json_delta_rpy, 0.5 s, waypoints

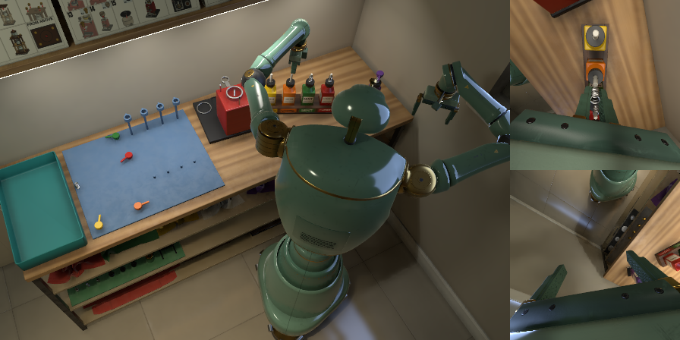R 397 -261 1186, 0 0 -100, 0 100 0, 110. L 590 300 1048, 0 0 -100, 99 14 0, 15. Base. Camera -859 38 2451, 53 15 -83, 32 -95 4

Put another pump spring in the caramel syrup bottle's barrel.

{"right": {"position": {"x": -0.2, "y": 0.5, "z": 0.0}, "rotation": {"roll": 0.1, "pitch": 0.1, "yaw": 0.0}}, "left": {"position": {"x": -1.9, "y": 5.7, "z": -20.0}, "rotation": {"roll": 0.0, "pitch": -0.1, "yaw": -0.5}, "grip": 0.00}, "base": {"forward": 0.2, "left": 0.0, "turn_left": 0.0}}
